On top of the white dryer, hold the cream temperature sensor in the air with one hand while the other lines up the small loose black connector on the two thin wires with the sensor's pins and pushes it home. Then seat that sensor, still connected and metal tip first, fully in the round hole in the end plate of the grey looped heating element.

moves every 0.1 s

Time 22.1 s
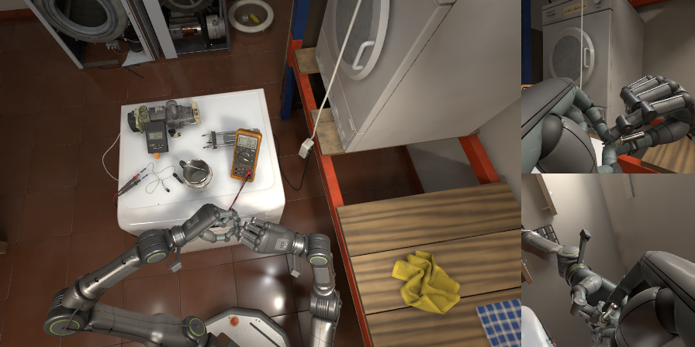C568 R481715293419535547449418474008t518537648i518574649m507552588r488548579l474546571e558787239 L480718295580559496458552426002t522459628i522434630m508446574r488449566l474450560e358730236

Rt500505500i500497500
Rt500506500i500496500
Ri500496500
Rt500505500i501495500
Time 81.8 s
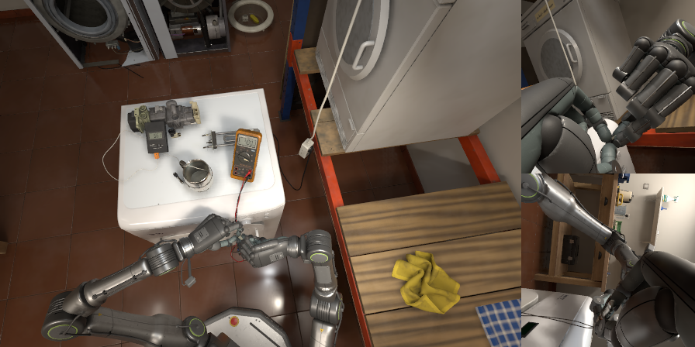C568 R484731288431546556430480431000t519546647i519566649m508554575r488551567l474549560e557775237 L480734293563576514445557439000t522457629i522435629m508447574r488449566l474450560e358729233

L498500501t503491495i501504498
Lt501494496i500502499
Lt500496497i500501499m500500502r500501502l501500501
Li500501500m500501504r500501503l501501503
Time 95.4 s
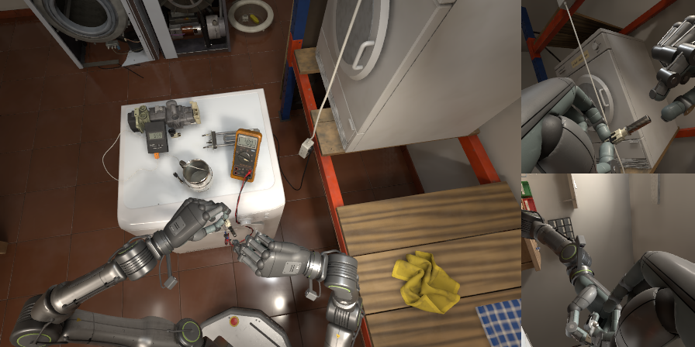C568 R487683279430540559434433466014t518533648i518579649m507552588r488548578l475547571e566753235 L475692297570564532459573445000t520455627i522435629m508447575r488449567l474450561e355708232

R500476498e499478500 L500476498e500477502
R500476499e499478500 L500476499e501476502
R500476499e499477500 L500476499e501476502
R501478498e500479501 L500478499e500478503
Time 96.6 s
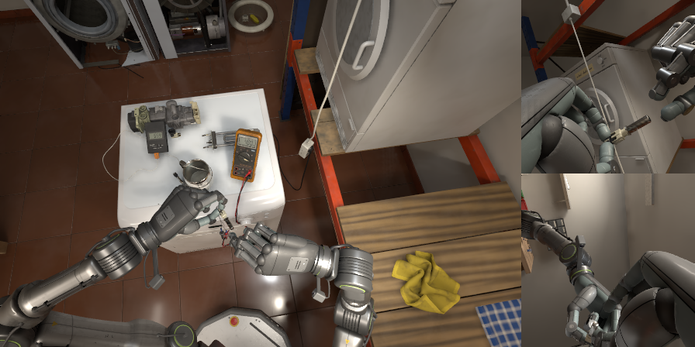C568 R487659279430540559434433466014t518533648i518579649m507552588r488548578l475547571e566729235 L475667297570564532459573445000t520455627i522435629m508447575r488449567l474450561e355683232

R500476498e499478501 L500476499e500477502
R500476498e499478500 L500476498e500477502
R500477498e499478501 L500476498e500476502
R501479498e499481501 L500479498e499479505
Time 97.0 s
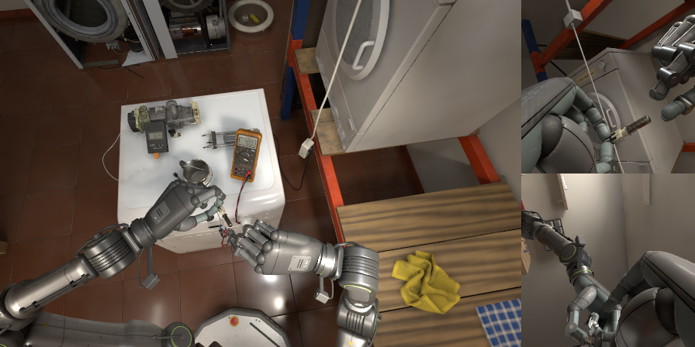C568 R487650279430540559434433466014t518533648i518579649m507552588r488548578l475547571e566720235 L475658298570564532459573445000t520455627i522435629m508447575r488449567l474450561e355675232

R501484498e499486502 L500483498e497483508
R500490499 L501490498e497490508
hold
hold
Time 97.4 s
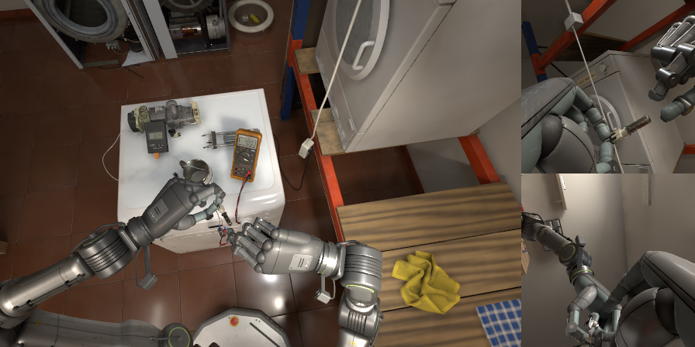C568 R487647279429540559434433466014t518533648i518579649m507552588r488548578l475547571e566717236 L475655297570564532459573445000t520455627i522435629m508447575r488449567l474450561e354671234

R501498498
hold
hold
L500498499
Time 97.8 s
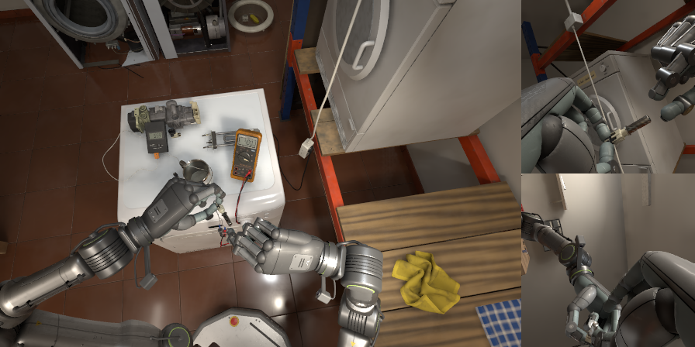C568 R487647279430540559434433466014t518533648i518579649m507552588r488548578l475547571e566717235 L475655297570564532459573445000t520455627i522435629m508447575r488449567l474450561e354671234

hold
hold
hold
R506501499 L494497497500499501500
R512504500500501501500 L486495497499498502500
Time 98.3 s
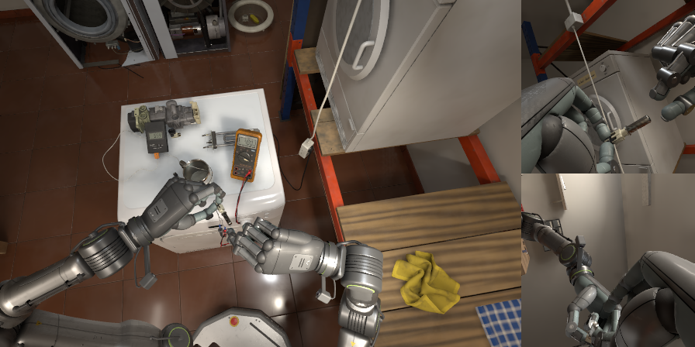C568 R488647279430540559434433466014t518533648i518579649m507552588r488548578l475547571e566717235 L475655298570564532459573445000t520455627i522435629m508447575r488449567l474450561e353671234

R520507501500502501500 L476493496498497504500
R524509502500503502500 L469491496497496505500
R528511502500504502500 L461489495497495506500
R532513502500504502500 L455488494496494507500
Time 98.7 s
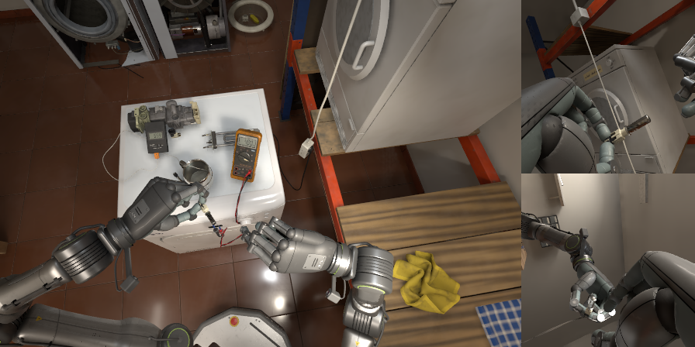C568 R495650280431538561434432468014t518533648i518579649m507552588r488548578l475547571e572722235 L464653297566568533458569441000t520455627i522435629m508447575r488449567l474450561e349678237

R536516502500504502500 L451487494496494508500
R538518502500504502500 L450487494496493508500
R539520501500505502500 L450487494496493508500
R539521500500505501500 L450487494496493508500
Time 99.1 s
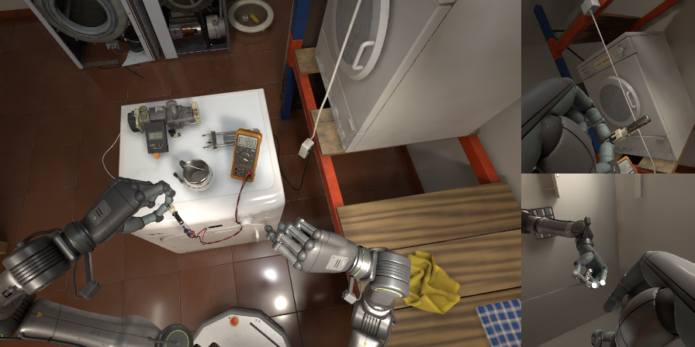C568 R509656282433536565434430472014t518533648i518579649m507552588r488548578l475547571e580730232 L446649295557575534458562434000t520455627i522435629m508447575r488449567l474450561e345684240

R539523499500506501500 L449487494496493508500
R538524498500506501500 L449487494496493508500
R537526498500505501500 L448488494497493507500
R536526497500505501500 L448488494498494506500
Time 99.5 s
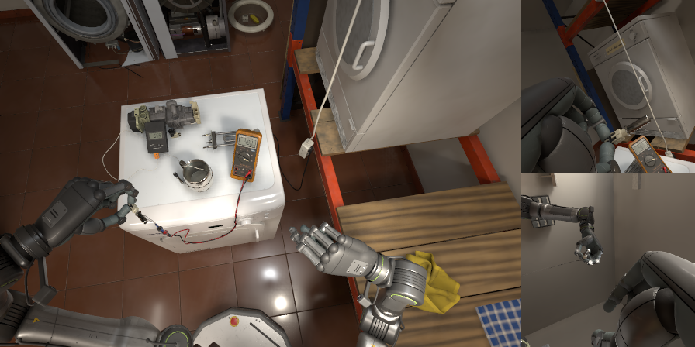C568 R522665282438535570434429476014t518533648i518579649m507552588r488548578l475547571e590740228 L428645294548581535459556428000t520455627i522435629m508447575r488449567l474450561e344684236

R534526496499505501500 L448489494499494505500
R532525496499505500500 L448490494500494505500
R528523495499504500500 L448490494500494504500
R526522495499504500500 L448490494501494504500
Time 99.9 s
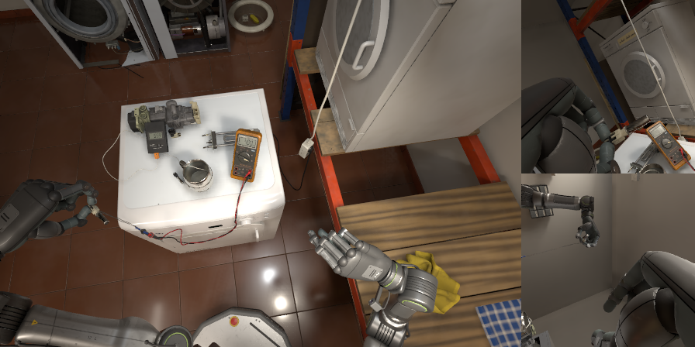C568 R534674281442535573433428481014t518533648i518579649m507552588r488548578l475547571e597749222 L409642292542583537461553425000t520455627i522435629m508447575r488449567l474450561e342687235

R522520494499504500500 L448490494501494504500
R520518495 L448490494501494504500
R517515494499503500500 L448489495500493503500
R514514495 L448490498500493503500
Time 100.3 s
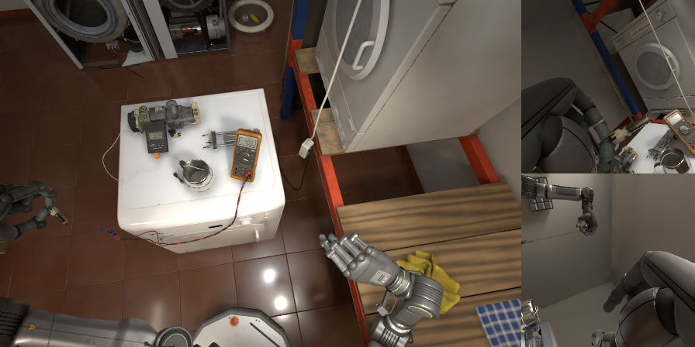C568 R541681280444536575432428484014t518533648i518579649m507552588r488548578l475547571e602756218 L393639291537584540464553423000t520455627i522435629m508447575r488449567l474450561e341687232

R511511495500502500500 L449490503500492502500
R509509497500502500500 L450491509501490500500
R506505498 L451492515500489499500
L454493521500487498500
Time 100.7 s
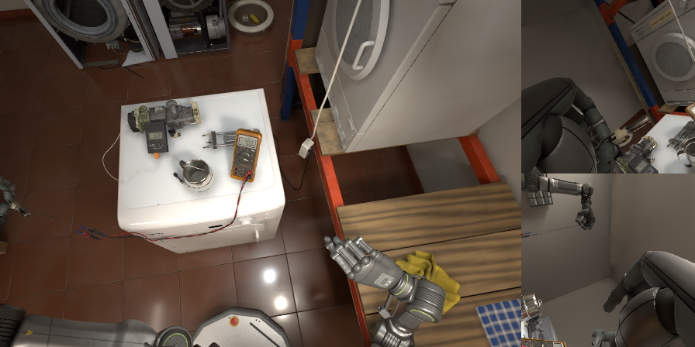C568 R545685279447536577432428487014t518533648i518579649m507552588r488548578l475547571e604759215 L373636294532584544472553420000t520455627i522435629m508447575r488449567l474450561e342685229

L459495529499486497500
L466498535498485497500
L475501540497486497500
L484504541496487498500
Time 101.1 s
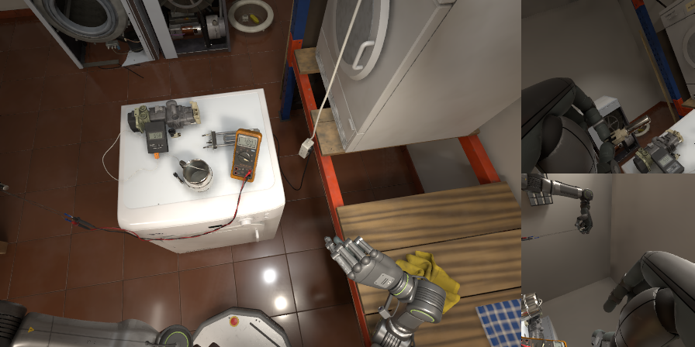C568 R545685279447536577432428487014t518533648i518579649m507552588r488548578l475547571e604760215 L360636306529584546488551415000t520455627i522435629m508447575r488449567l474450561e344682231

R500499498 L490504537496489499500
L493504532497490499500
L495502525498492499500
L496501518499494499500
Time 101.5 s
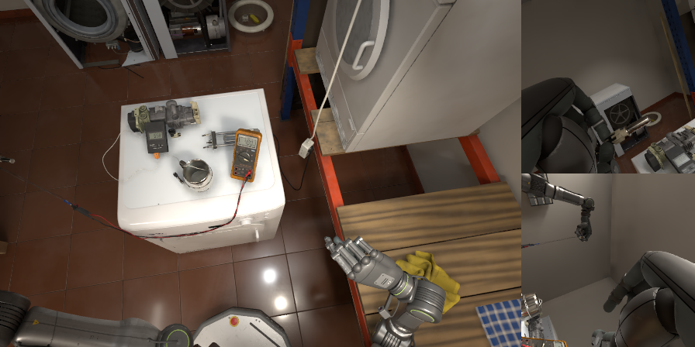C568 R545685279447536576432428487014t518533648i518579649m507552588r488548578l475547571e604760215 L356638318525586545499547412000t520455627i522435629m508447575r488449567l474450561e347679235

L497500510499496500500
hold
hold
hold
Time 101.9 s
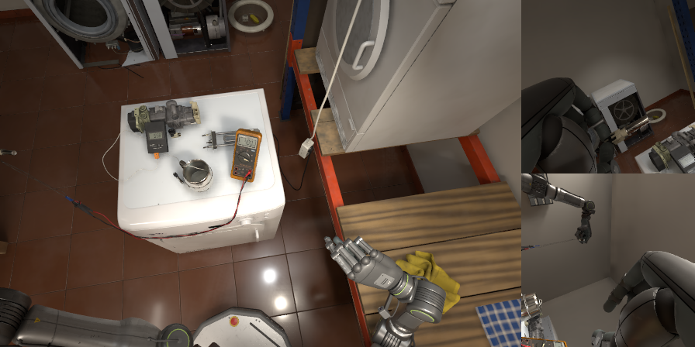C568 R545685279447536576432428487014t518533648i518579649m507552588r488548578l475547571e604759215 L355638321524586545502546411000t520455627i522435629m508447575r488449567l474450561e348678236

hold
hold
L501498499
L502498498
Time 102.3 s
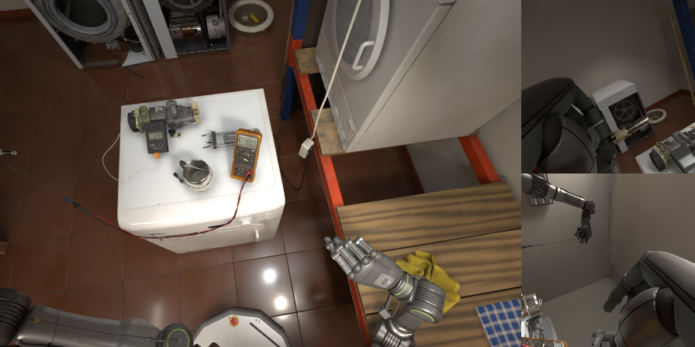C568 R545685279447536576432428487014t518533648i518579649m507552588r488548578l475547571e604759215 L356638321524586545502546411000t520455627i522435629m508447575r488449567l474450561e348678236

hold
hold
hold
hold
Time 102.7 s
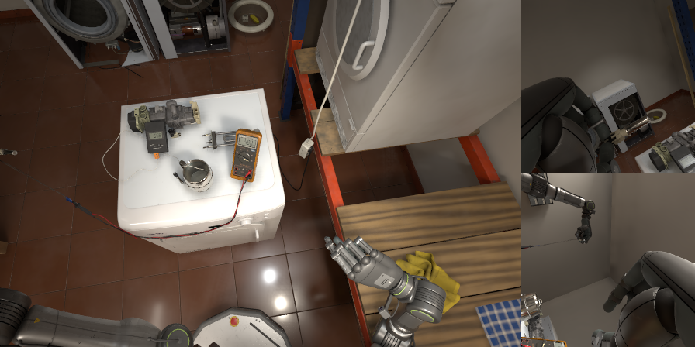C568 R545685279447536576432428487014t518533648i518579649m507552588r488548578l475547571e604759215 L356638321524586545502546411000t520455627i522435629m508447575r488449567l474450561e348678236

L504501504499499499500
L509504509497499499500
L516509518494498498500
L521513524492497498500
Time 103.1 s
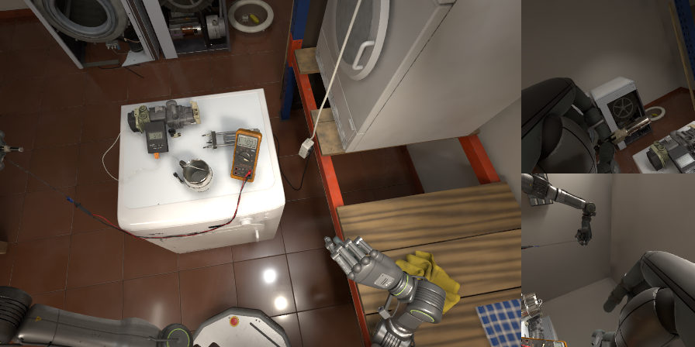C568 R545685279447536576432428487014t518533648i518579649m507552588r488548578l475547571e604759215 L358639324524587543503544410000t520455627i522435629m508447575r488449567l474450561e349677237

L525516528491497497500
L527517530491497497500
L528519530491497496500
L529520530492496497500
